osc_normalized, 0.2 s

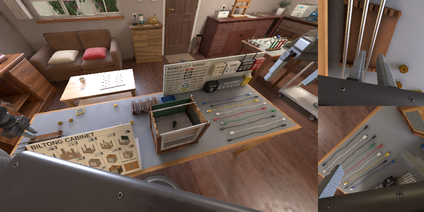R 520 -361 1233, 0 0 -100, 0 100 0, 110. L 242 818 855, 0 0 -100, 90 44 -1, 22. Base. Head 12 50. Camera 125 16 1455, 63 13 -77, 21 -98 0

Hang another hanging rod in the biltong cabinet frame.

[0.000, 0.000, 0.000, 0.000, 0.000, 0.000, -1.00, 0.003, 0.015, -0.179, 0.000, 0.000, 0.000, 0.61, 0.000, 0.000, 0.000, 0.000, 0.000]
